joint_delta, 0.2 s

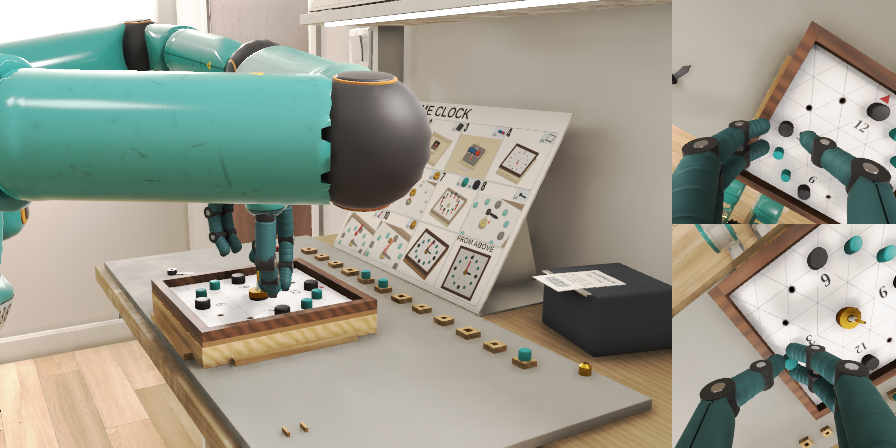R joints 101 58 -60 122 89 -94 28, 424 -93 91, 5 6 -100, 52 85 8, 1, tips 0 -7 145, 12 10 147, -12 12 147. L joints 121 50 -84 105 -78 89 18, 448 68 91, -7 11 -99, 45 -88 -13, 28, tips 0 24 146, 12 -21 147, -12 -21 146. Torso joints 377. Base. Camera 121 -825 337, 46 86 -22, 88 -47 -1

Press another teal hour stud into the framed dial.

R493474472534475516590499t500507497i500493498m500493498 L492464497367476507318499t500500500i500500500m500499500 T502 B500500500
